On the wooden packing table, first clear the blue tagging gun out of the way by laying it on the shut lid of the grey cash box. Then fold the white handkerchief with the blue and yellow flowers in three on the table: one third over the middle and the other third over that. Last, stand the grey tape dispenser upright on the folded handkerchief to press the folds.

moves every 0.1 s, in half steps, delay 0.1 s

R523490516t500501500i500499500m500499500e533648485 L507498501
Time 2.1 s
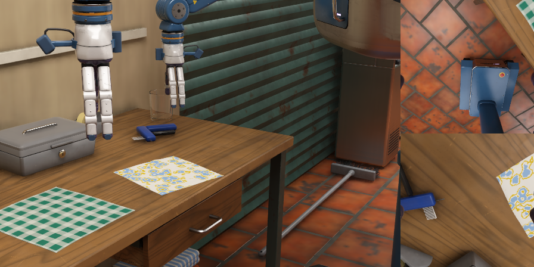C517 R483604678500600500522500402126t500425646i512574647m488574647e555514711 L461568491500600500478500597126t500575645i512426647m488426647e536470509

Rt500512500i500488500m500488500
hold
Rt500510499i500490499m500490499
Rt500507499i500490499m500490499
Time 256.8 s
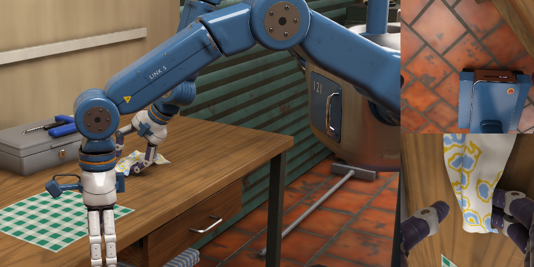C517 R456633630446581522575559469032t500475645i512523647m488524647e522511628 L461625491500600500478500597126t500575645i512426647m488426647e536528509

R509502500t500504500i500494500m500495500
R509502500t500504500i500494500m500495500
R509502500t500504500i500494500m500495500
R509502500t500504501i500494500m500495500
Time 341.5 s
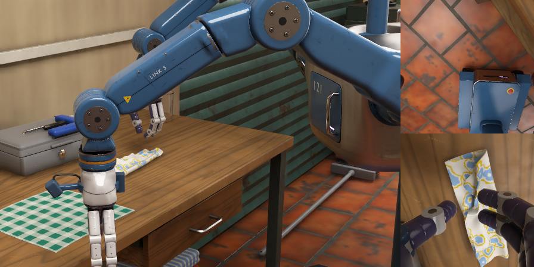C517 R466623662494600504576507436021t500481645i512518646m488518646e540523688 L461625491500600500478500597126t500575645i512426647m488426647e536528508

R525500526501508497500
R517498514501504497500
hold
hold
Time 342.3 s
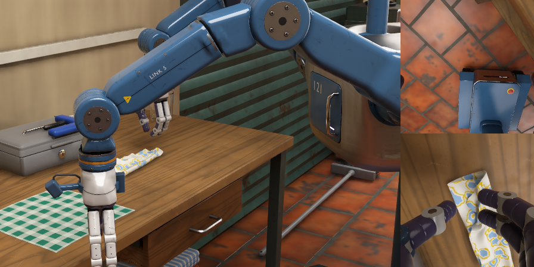C517 R469624666495600505574507433021t500481645i512518646m488518646e542526692 L461625491500600500478500597126t500575645i512426647m488426647e536528509

R504502494497524499500
R501504488497532499500
R501504487497536499500
R501504487497538497500t500499500
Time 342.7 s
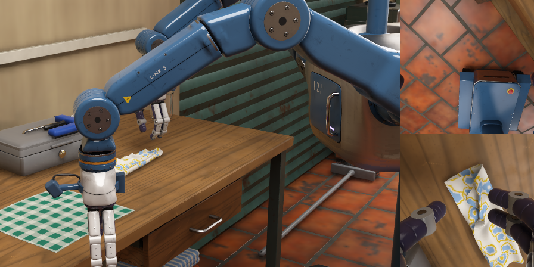C517 R468625663496600504563506422043t500469645i512529647m488529646e539524688 L461625491500600500478500597126t500575645i512426647m488426647e536528509

R499504487497538497500
R498504486497538499500
R498504486496536500500
R499504487496536500500
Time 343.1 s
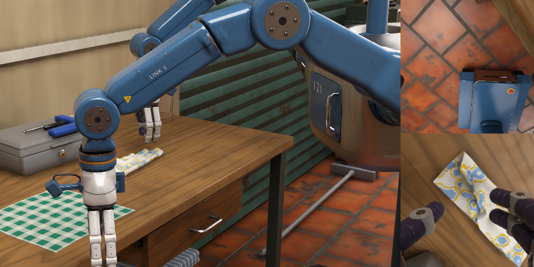C517 R465626659499600503539504408045t500469645i512530647m488530646e533520680 L461625491500600500478500597126t500575645i512426647m488426647e536528509

R499504487497536499500
R499506487497536499500
R499508487497534499500
R504518494497530499500
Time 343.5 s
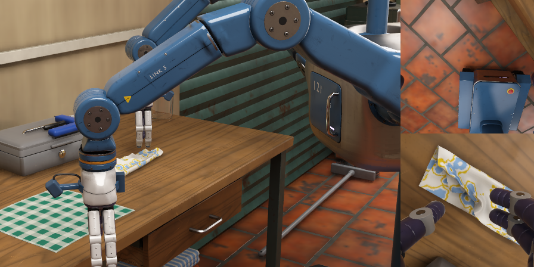C517 R463628655500600501512501401045t500469645i512530647m488530646e530519675 L461625491500600500478500597126t500575645i512426647m488426647e536528509

R509526500496526500500
R511526506496520500500
R511522506498512501500
R511516504500506500500
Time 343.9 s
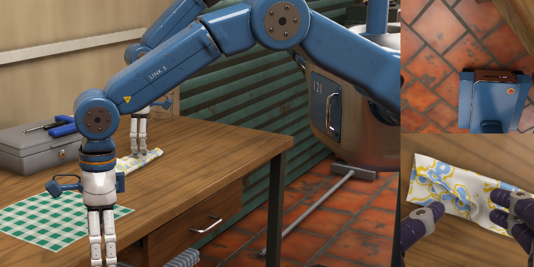C517 R463633654501600499494499400045t500469645i512530647m488530646e527521674 L461625491500600500478500597126t500575645i512426647m488426647e536528509

R511512504500504500500
R509510505
R510510507
hold
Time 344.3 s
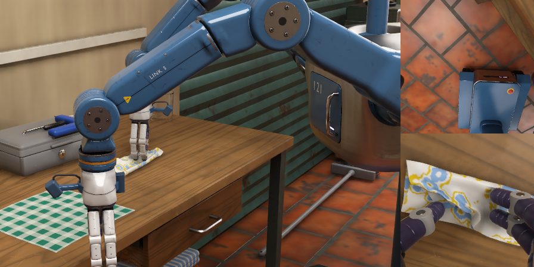C517 R463636654500600498490498400045t500469645i512530646m488530646e525523674 L461625491500600500478500597126t500575645i512426647m488426647e536528509

hold
hold
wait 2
R508498503
hold
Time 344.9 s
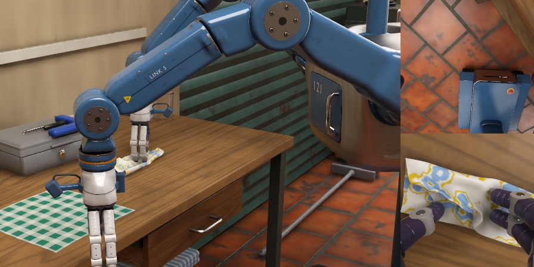C517 R464637654500600498490498400045t500469645i512530646m488530646e525523674 L461625491500600500478500597126t500575645i512426647m488426647e536528509

hold
hold
R507498506497500499500
R507500506
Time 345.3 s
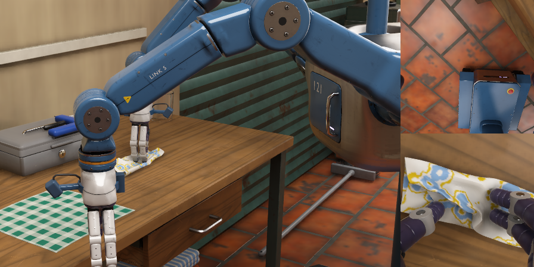C517 R463637654500600498490498400045t500469645i512530646m488530646e525523674 L461625491500600500478500597126t500575645i512426647m488426647e536528509

hold
hold
R509496505
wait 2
R507498512500494500500t500494500i500506500m500506500
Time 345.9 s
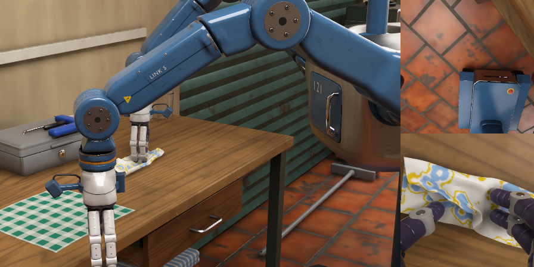C517 R463638654500600497491497400045t500469645i512530646m488530646e525524674 L461625491500600500478500597126t500575645i512426647m488426647e536528509

R505498517500488500500t500482500i500518500m500518500
R505496517502490499500i500517500
R506496515
R509498511
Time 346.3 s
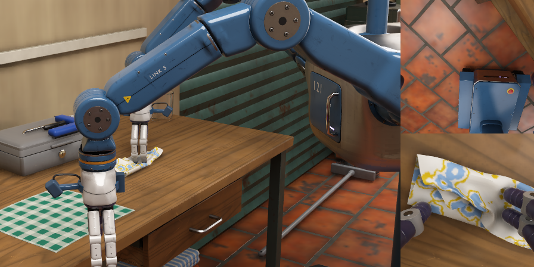C517 R463638656501600497497497400078t500452645i512547647m488547647e525525675 L461625491500600500478500597126t500575645i512426647m488426647e536528509

R509498511500502500500
R509496511500504500500
R511496510502506499500
R511496510502506499500
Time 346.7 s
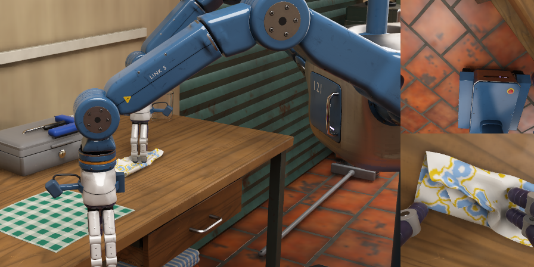C517 R463638657500600497496497400080t500451645i512548646m488548646e526525677 L461625491500600500478500597126t500575645i512426647m488426647e536528509

R511498510
R510498509500502500500
hold
hold
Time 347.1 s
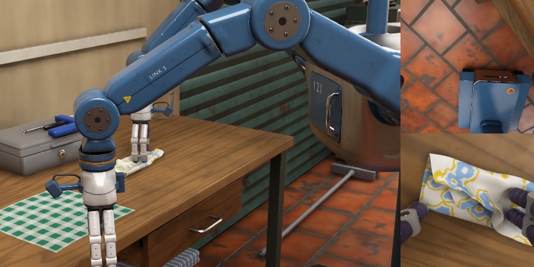C517 R464638658500600497493497400080t500451645i512548646m488548646e527526678 L461625491500600500478500597126t500575645i512426647m488426647e536528509

R509490496508504499500t500507500i500494500m500494500
R509484490515508500500t500514500i500488500m500488500
R508482488515506500500t500512500i500488500m500488500
R508486492511504500500t500511500i500488500m500488500
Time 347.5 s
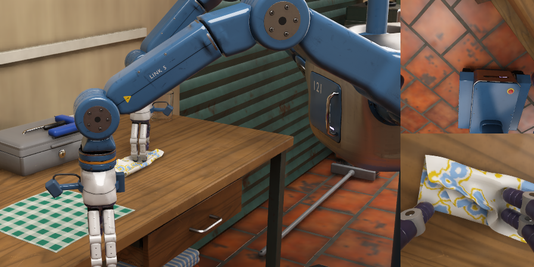C517 R463636656501600505490505401059t500462645i512538647m488539646e525522672 L461625491500600500478500597126t500575645i512426647m488426647e536528509

R507492497506504499500t500510500i500488500m500488500
R508496499504504498500t500509498i500493499m500493499
R507498497502504499500t500503500i500496500m500496500
R507498497502504499500t500506499i500495499m500495499
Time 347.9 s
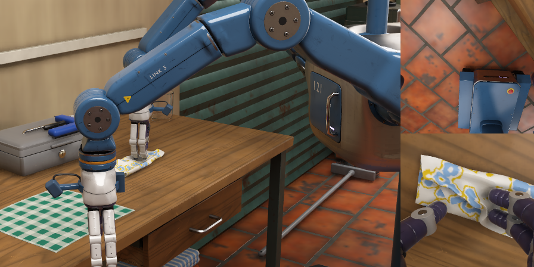C517 R464635654501600508488509401040t500472644i512529646m488529646e524520668 L461625491500600500478500597126t500575645i512426647m488426647e536528509

R505496498t500514497i500489498m500489498
R506496499503504501500t500503500i500498500m500498500
R506498499504504500500t500495502i500502501m500502501
R505498498502504499500
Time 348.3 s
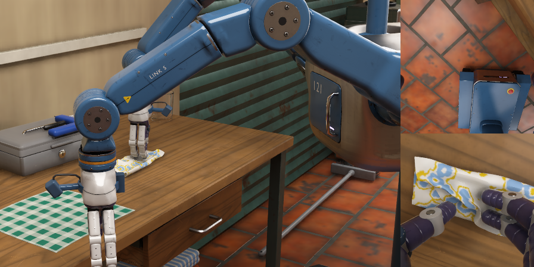C517 R464635653502599510485511402030t500477644i512524646m488524646e523519665 L461625491500600500478500597126t500575645i512426647m488426647e536528509

R507500501494502501500
R509504505486500502500
R509506509486500502500
R509504509490502502500
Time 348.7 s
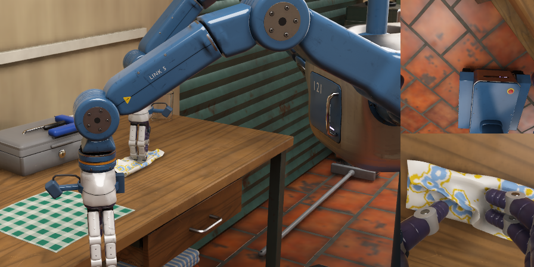C517 R464636652501600504485504401036t500473646i512526646m488526646e523520668 L461625491500600500478500597126t500575645i512426647m488426647e536528509

R507504506492502501500
R509504505494500501500
R510504507494500501500
R510504507494500501500
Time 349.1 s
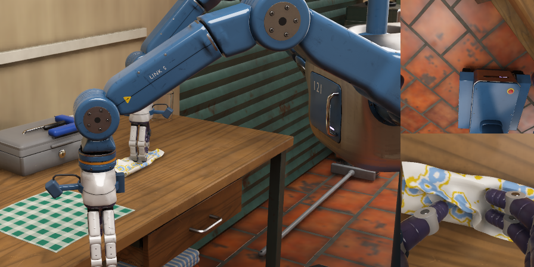C517 R464637652500600498485498401036t500472646i512526646m488526646e525523672 L461625491500600500478500597126t500575645i512426647m488426647e536528509

R508502508496500500500
hold
hold
Rt500499500
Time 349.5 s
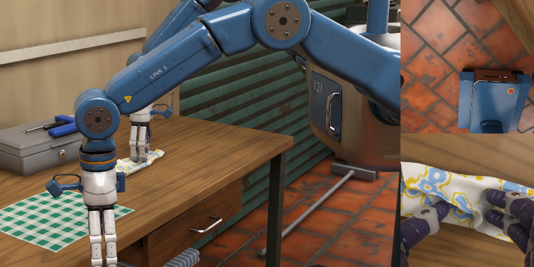C517 R464638653500600495485495401036t500473646i512526646m488526646e525524675 L461625491500600500478500597126t500575645i512426647m488426647e536528509

hold
Rt500493500i500506500m500506500
R509498509500496500500t500479499i500518500m500518500
R506498515502490499500t500472499i500520500m500520500
R507500516502490499500t500474498m500515500
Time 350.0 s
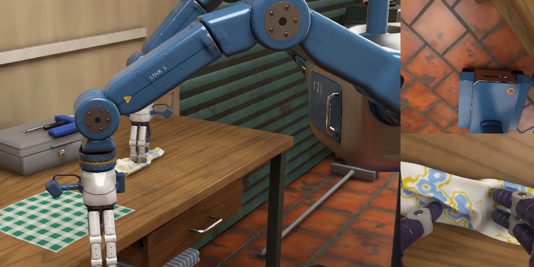C517 R464638653500600495487495401058t500461645i512536647m488536647e525524675 L461625491500600500478500597126t500575645i512426647m488426647e536528509

R508498514502492499500i500508500
R507496512502494499500
R507498510t500501501
R507498512t500508502
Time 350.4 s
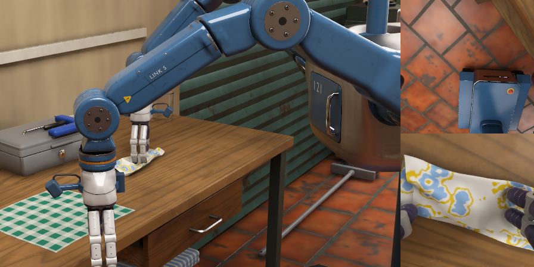C517 R463638655500600496493496400089t500441643i512547647m488547647e525524676 L461625491500600500478500597126t500575645i512426647m488426647e536528509

R509496511t500510502
R509496511502502499500t500508501
R511498510502504499500i500498500m500498500
R511498510t500506500i500495500m500495500
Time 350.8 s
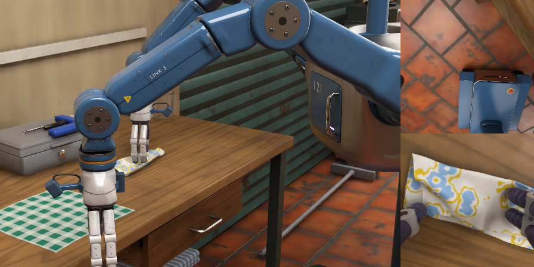C517 R463638657500600497492497400079t500451645i512547647m488547647e526525677 L461625491500600500478500597126t500575645i512426647m488426647e536528509

R509498511t500506500i500494500m500494500
R509498511500502500500
R510498509i500497500m500497500
R510498507500502500500t500502500i500497500m500497500
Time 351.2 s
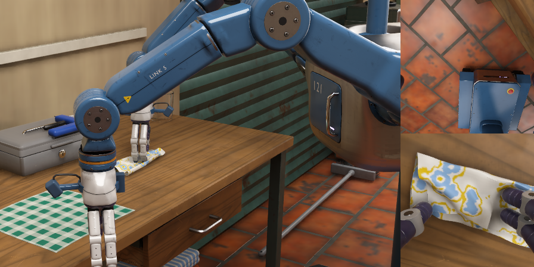C517 R464638658500600497491497400068t500456645i512542647m488541647e527526678 L461625491500600500478500597126t500575645i512426647m488426647e536528509

hold
Rm500498500
Rm500498500
Ri500499500
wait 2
R509496505t500500501i500501500m500501500
R507496506t500498500i500504500m500505500
Rt500497500i500506500m500507500
Rt500497500
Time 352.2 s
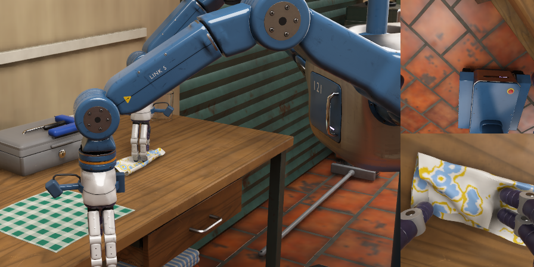C517 R464638658500600497491497400066t500456646i512540647m488540647e527526678 L461625491500600500478500597126t500575645i512426647m488426647e536528509

Rt500498500
hold
hold
R509482505
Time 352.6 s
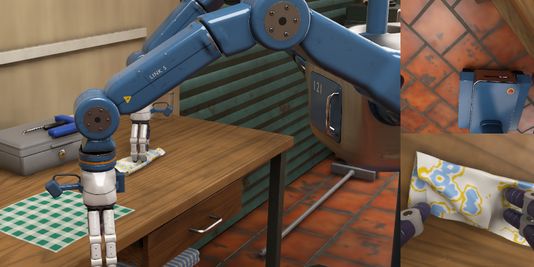C517 R463638658500600497491497400074t500454646i512545647m488545647e527526678 L461625491500600500478500597126t500575645i512426647m488426647e536528509

R510464507502500499500
R508448514503494501500
R511444524504488500500
R509444535508480499500
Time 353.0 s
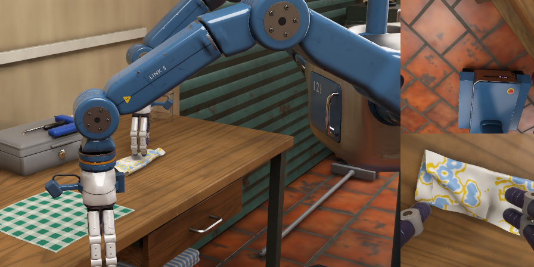C517 R463632659500600498493498400074t500454646i512545647m488545647e530523680 L461625491500600500478500597126t500575645i512426647m488426647e536528509

R508446542508476499500
R508450542508474499500
R511454539508476499500
R510462533508480499500
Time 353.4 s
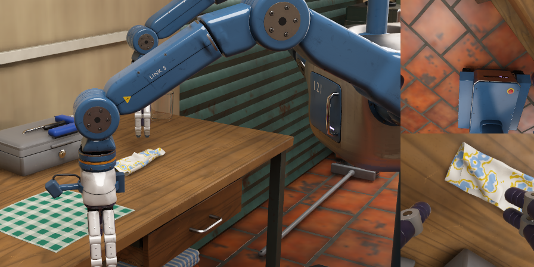C517 R463621666499600502510502401074t500454646i512545647m488545647e536522685 L461625491500600500478500597126t500575645i512426647m488426647e536528508

R509472525506486499500
R507484516504492500500
R509494509
hold
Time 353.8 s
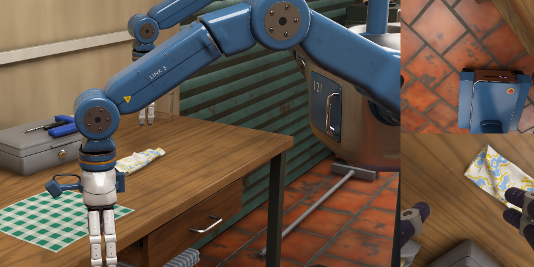C517 R463615670499600506522507403074t500454646i512545647m488545647e540522687 L461625491500600500478500597126t500575645i512426647m488426647e536528508

hold
R497494512505492498500t500495500i500505500m500506500
R484490523509482496500
R472488530512476493500m500504500
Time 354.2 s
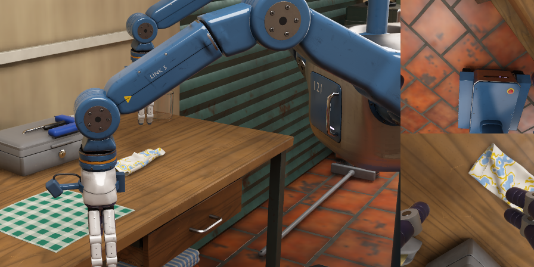C517 R462614672499600509526509404079t500451646i512547647m488548647e539521686 L461625491500600500478500597126t500575645i512426647m488426647e536528509

R467486534516472491500i500502500
R464486538518468492500
R464486538517468495500
R464486538516470493500
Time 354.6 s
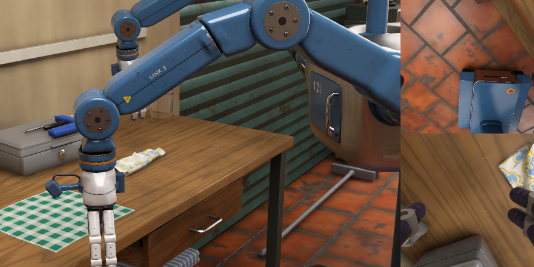C517 R453612679502598520547517414084t500449646i512550647m488550647e530520676 L461625491500600500478500597126t500575645i512426647m488426647e536528509

R464484538516470493500
R464486538517468495500
R466486537517468495500
R466484537518470492500
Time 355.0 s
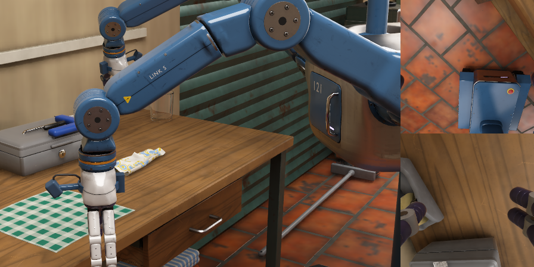C517 R443609687501595532567523430084t500449646i512550647m488550647e523522669 L461625491500600500478500597126t500575645i512426647m488426647e536528509

R466486537518470492500
R466490537517468495500
R470496537517468495500
R473504538519468494500
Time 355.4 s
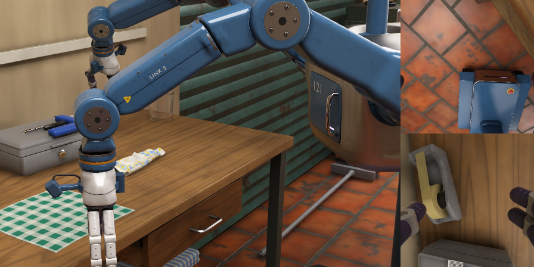C517 R434607695498590543583526451084t500449646i512550647m488550647e517526665 L461625491500600500478500597126t500575645i512426647m488426647e536528509

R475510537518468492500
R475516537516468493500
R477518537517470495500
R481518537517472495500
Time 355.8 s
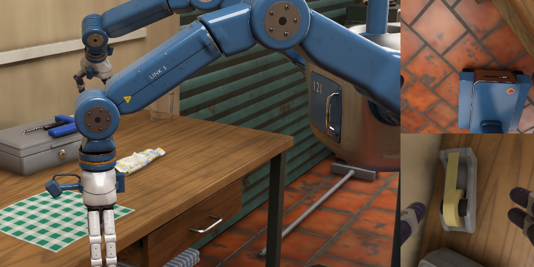C517 R426610703491585553594525476084t500449646i512550647m488550647e512533663 L461625491500600500478500597126t500575645i512426647m488426647e536528508

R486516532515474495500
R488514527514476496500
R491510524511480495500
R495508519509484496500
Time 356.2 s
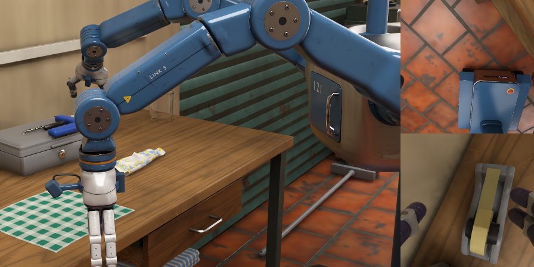C517 R420614710484579559598521498084t500449646i512550647m488550647e509540662 L461625491500600500478500597126t500575645i512426647m488426647e536528509

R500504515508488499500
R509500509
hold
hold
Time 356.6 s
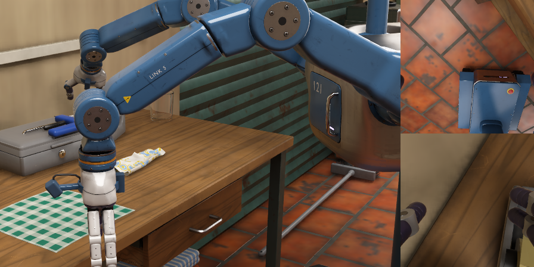C517 R418615712481577561598520505084t500449646i512550647m488550647e509541663 L461625491500600500478500597126t500575645i512426647m488426647e536528509

hold
R532488488494508496500
R551482473485516491500
R563482464480522489500
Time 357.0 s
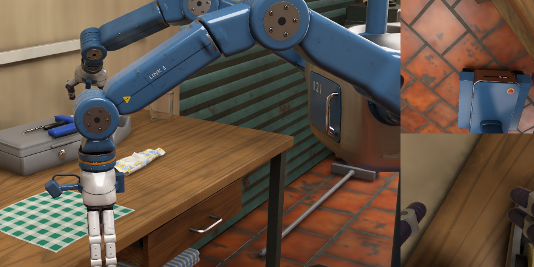C517 R422614708486581557598518499084t500449646i512550647m488550647e510538663 L461625491500600500478500597126t500575645i512426647m488426647e536528509

R566490462479524487500
R562502466482522488500
R555512471484520489500
R546514480487516490500
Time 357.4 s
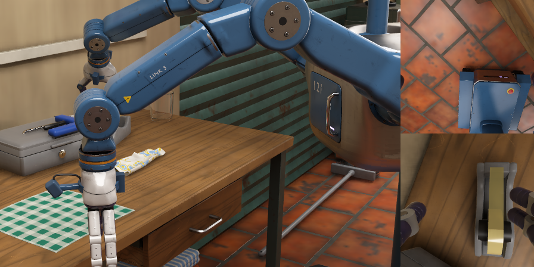C517 R432614701499588548598510484084t500449646i512550647m488550647e512534664 L461625491500600500478500597126t500575645i512426647m488426647e536528509

R535510485490512493500
R524504494494508496500
hold
hold
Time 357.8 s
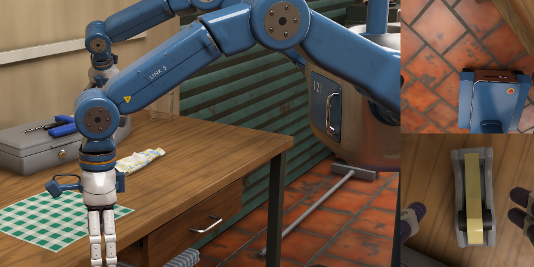C517 R437617698505590542597505477084t500449646i512550647m488550647e513533664 L461625491500600500478500597126t500575645i512426647m488426647e536528509

hold
R515518504
R519540505500498500500
R518552505
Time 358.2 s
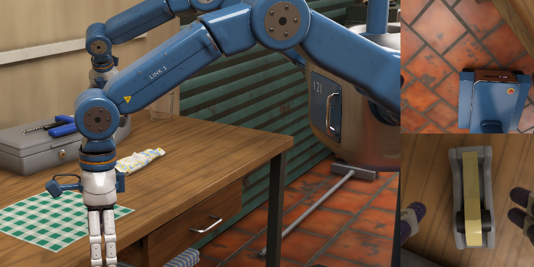C517 R438620698505591542597505477084t500449646i512550647m488550647e513534664 L461625491500600500478500597126t500575645i512426647m488426647e536528508

R513550505
R511548504
R510542502
R509534500
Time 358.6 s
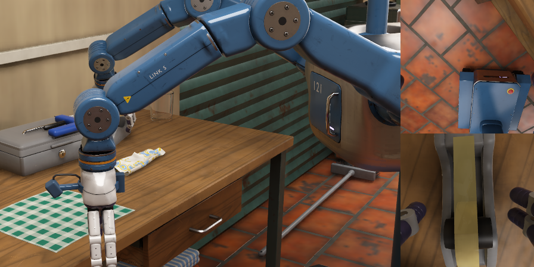C517 R438632698505591542597505478084t500449646i512550647m488550647e510540665 L461625491500600500478500597126t500575645i512426647m488426647e536528509

R510524502
R510512502
hold
hold
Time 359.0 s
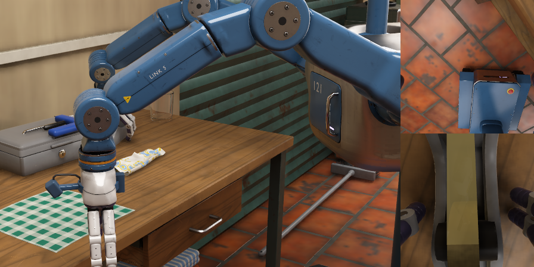C517 R438636698505591542597505478084t500449646i512550647m488550647e509542664 L461625491500600500478500597126t500575645i512426647m488426647e536528509

hold
Rt500506500i500496500m500495500
hold
Ri500496500m500495500
Ri500496500m500495500
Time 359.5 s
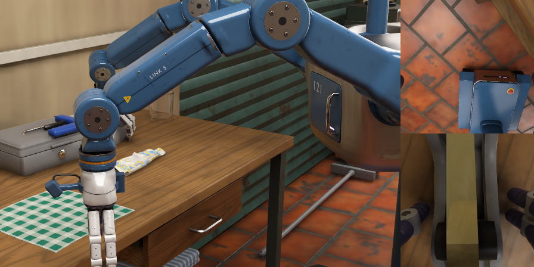C517 R438636698505591542597505478076t500454646i512547647m488546647e509542664 L461625491500600500478500597126t500575645i512426647m488426647e536528508

Ri500495500m500495500
Rt500496500m500495500
Ri500495500m500495500
Ri500495500m500495500
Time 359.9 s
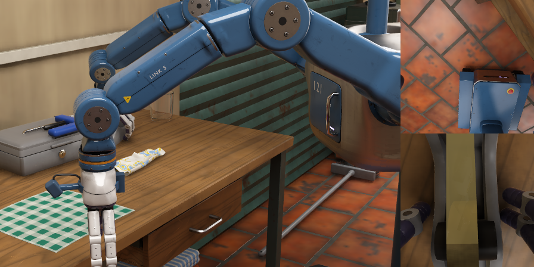C517 R438636698505591542597505478072t500453646i512542647m488541647e509542664 L461625491500600500478500597126t500575645i512426647m488426647e536528509

Ri500495500m500495500
Ri500495500m500495500
Ri500495500m500495500
Ri500495500m500500499
Ri500495500m500501500
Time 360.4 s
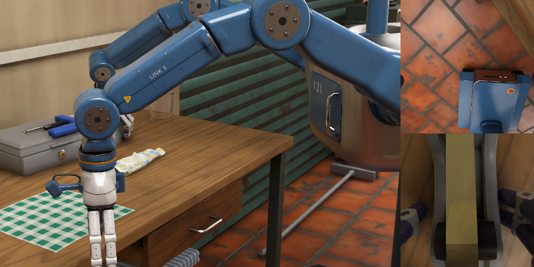C517 R438636698505591542597505478068t500451646i512535647m488536646e509542664 L461625491500600500478500597126t500575645i512426647m488426647e536528509

Rt500505500i500497500m500497500
Rt500514499i500491498m500489499
Rt500524497i500483496m500482497
Rt500526495i500479495m500479495
Rm500481495
